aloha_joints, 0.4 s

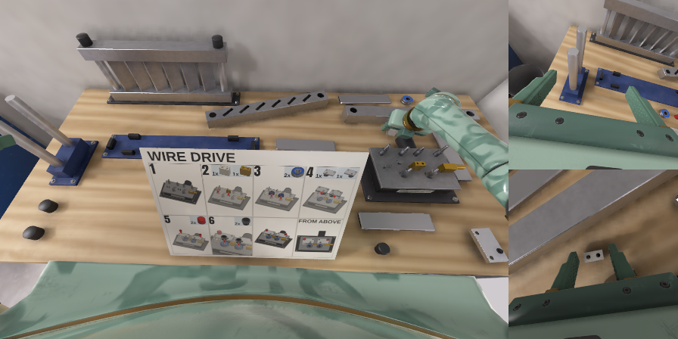R joints 50 44 -49 61 61 -62 -131, 617 -465 24, 47 -16 -87, -32 -95 0, 48. L joints 48 127 -79 128 -33 -8 -44, 348 544 261, 82 7 -57, 8 -100 0, 110. Torso joints 354. Base. Camera 127 2 573, 50 2 -87, 3 -100 0
[0.842, 2.221, -1.381, 2.235, -0.580, -0.138, -0.761, 1.00, 0.871, 0.771, -0.853, 1.057, 1.067, -1.084, -2.283, 0.44, 0.354, 0.000, 0.000, 0.000]

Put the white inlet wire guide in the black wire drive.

[0.842, 2.221, -1.380, 2.235, -0.580, -0.138, -0.761, 1.00, 0.871, 0.771, -0.853, 1.055, 1.068, -1.083, -2.285, 0.00, 0.354, 0.000, 0.000, 0.000]
